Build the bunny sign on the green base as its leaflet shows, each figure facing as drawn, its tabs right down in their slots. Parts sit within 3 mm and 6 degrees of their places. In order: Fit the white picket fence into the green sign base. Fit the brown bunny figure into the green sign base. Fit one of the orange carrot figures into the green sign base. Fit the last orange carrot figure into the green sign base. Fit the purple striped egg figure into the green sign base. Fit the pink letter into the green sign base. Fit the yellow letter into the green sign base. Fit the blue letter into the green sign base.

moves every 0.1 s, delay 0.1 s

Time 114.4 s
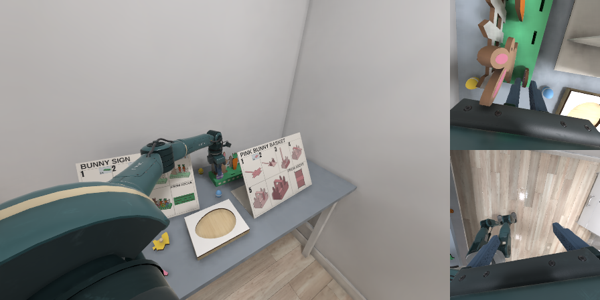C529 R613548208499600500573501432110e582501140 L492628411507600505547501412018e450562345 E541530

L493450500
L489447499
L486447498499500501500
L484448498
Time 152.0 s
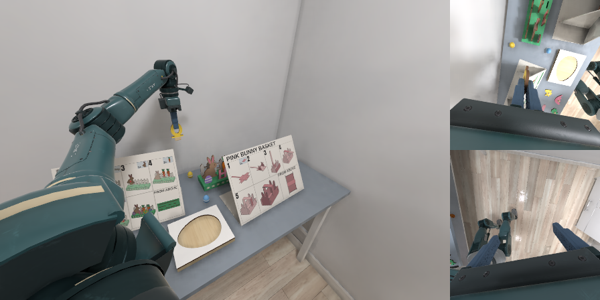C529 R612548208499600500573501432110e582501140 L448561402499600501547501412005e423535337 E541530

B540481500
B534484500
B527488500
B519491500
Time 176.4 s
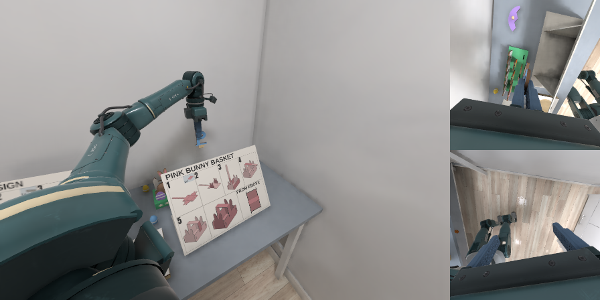C529 R613548208499600500573501432110e582501140 L472572398499600501547501412005e429539340 E541530

L496556502
L496555501
L497555500
L498554500
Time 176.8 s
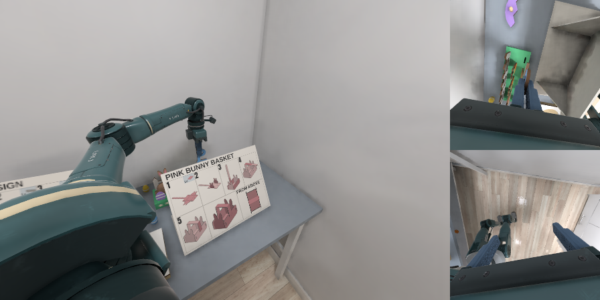C529 R613548208499600500573501432110e582501140 L471595399499600501547501412005e426546339 E541530

L499548501
L500541501
L500531500
L499523499
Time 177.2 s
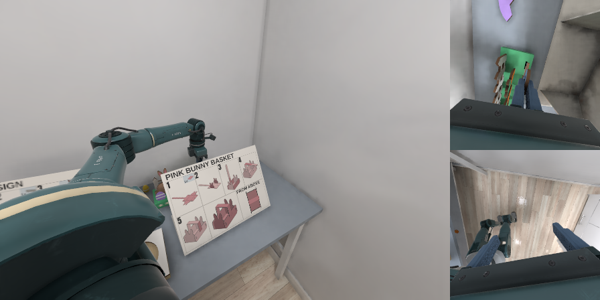C529 R613548208499600500573501432110e582501140 L470615399499600501547501412005e426551339 E541530

L499515500
L500510500
hold
hold
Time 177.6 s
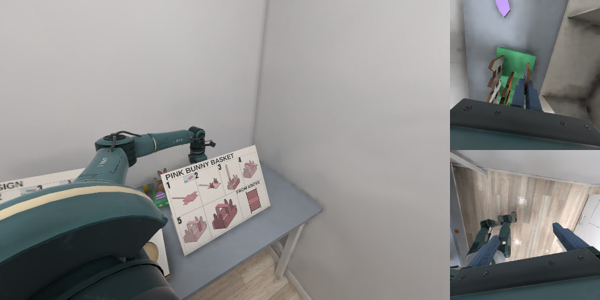C529 R613548208499600500573501432110e582501140 L470623399499600501547501412005e426553339 E541530

L500500500
L500500500
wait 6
L500501499
L500503499
L500505499
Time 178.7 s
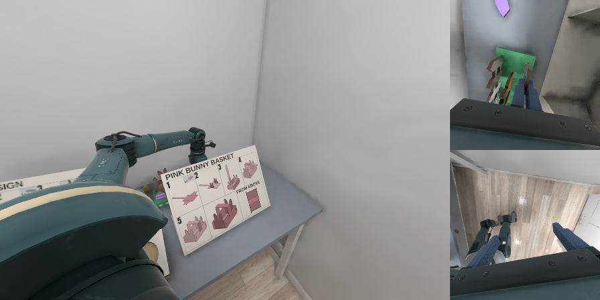C529 R613548208499600500573501432110e582501140 L470623399499600501547501412005e426553339 E541530

L500506500
L500506500
L500505500
L500505500
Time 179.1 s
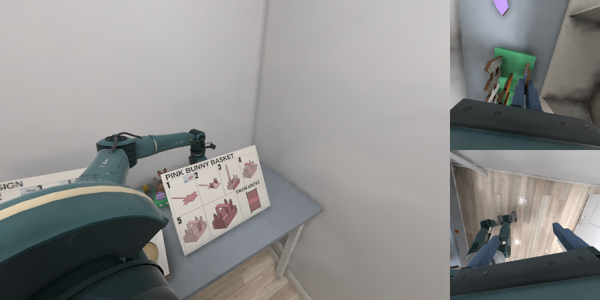C529 R613548208499600500573501432110e582501140 L470625399499600501547501412005e427554339 E541530

L501506500
L501506500
L500505500e501499501
L499505500e501497501
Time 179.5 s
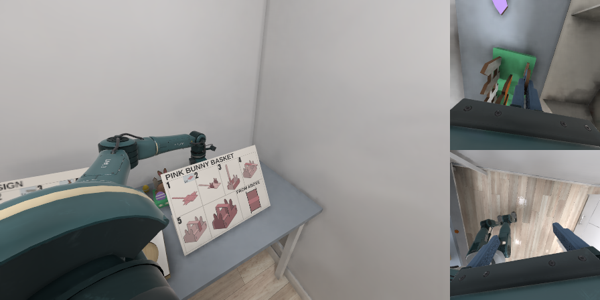C529 R613548208499600500573501432110e582501140 L470628399499600501547501412005e427555339 E541530

L500505500
L500505500
L500506500
L500504500
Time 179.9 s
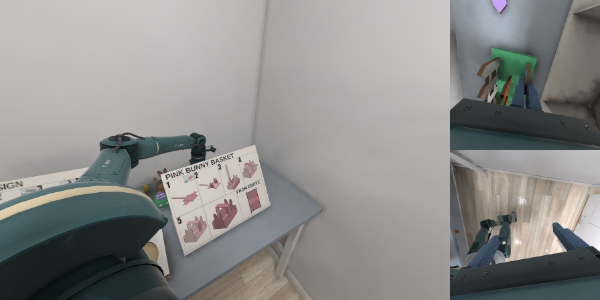C529 R613548208499600500573501432110e582501140 L470630399499600501547501412005e428554339 E541530

L500504500
hold
hold
L500501501
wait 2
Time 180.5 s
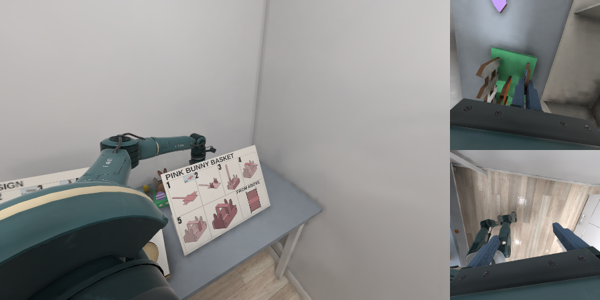C529 R613548208499600500573501432110e582501141 L470630399499600501547501412005e428554340 E541530

L500501500
L500500500
hold
hold
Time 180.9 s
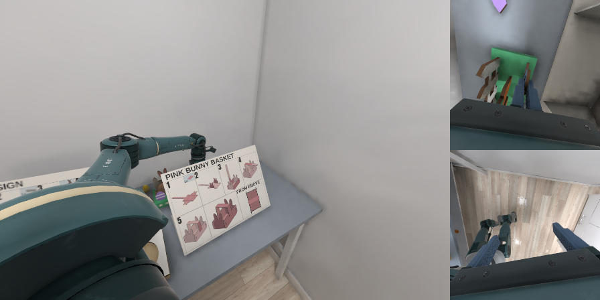C529 R613548208499600500573501432110e582501140 L470630399499600501547501412005e428554339 E541530

hold
hold
L500500500500500500514
L500500500500500500513
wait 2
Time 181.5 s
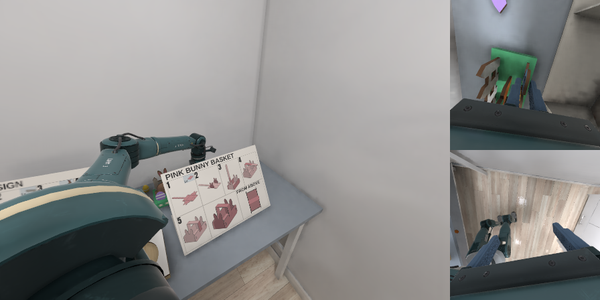C529 R613548208499600500573501432110e582501140 L470630399499600501547501412018e428554339 E541530

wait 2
L500491499
L500479498
L500463498
L499453498
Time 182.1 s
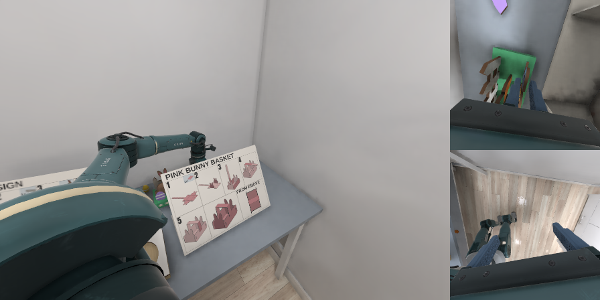C529 R613548208499600500573501432110e582501140 L470626399499600501547501412018e427553339 E541530

L498446498
L495446496
L489452486
L482461475
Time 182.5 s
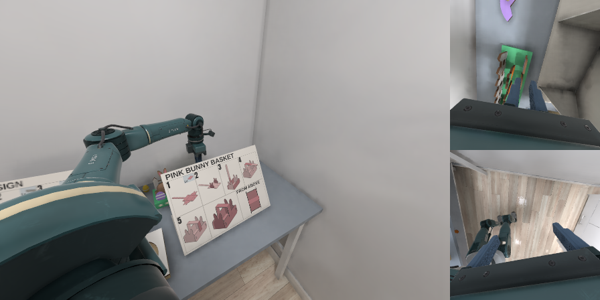C529 R613548208499600500573501432110e582501140 L469605398499600501547502412018e423548337 E541530

L475474466
L472486461
L474495463
L480499468
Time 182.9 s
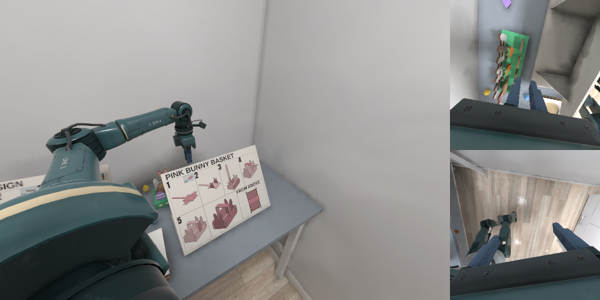C529 R613548208499600500573501432110e582501140 L460592385499600502547502412018e410545328 E541530

L486501476
L491501484
L495501492
hold
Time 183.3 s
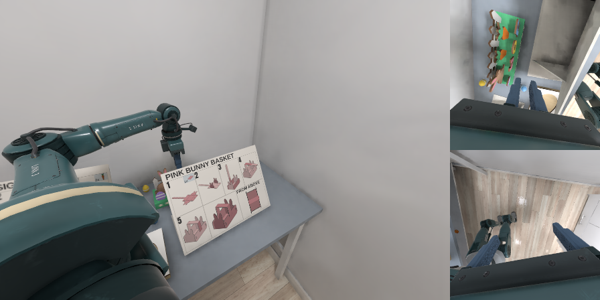C529 R613548208499600500573501432110e582501140 L453592375499600502547502412018e401544320 E541530

hold
hold
hold
hold
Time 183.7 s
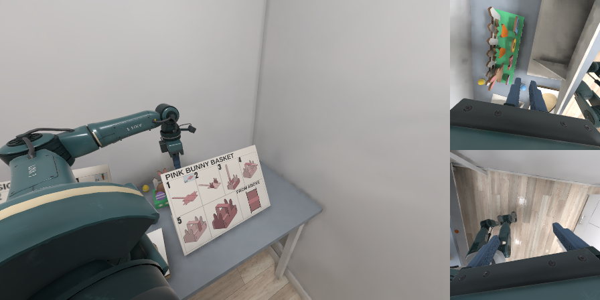C529 R613548208499600500573501432110e582501140 L453592374499600501547501412018e401544319 E541530

hold
hold
hold
hold
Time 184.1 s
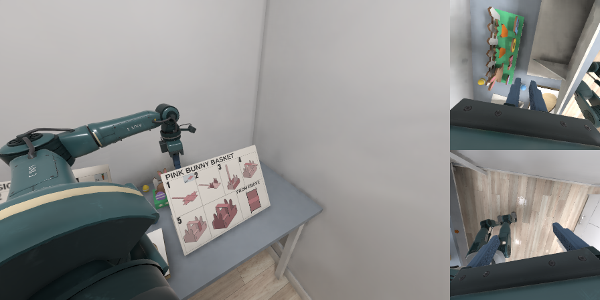C529 R613548208499600500573501432110e582501140 L453592374499600501547501412018e401544319 E541530

done
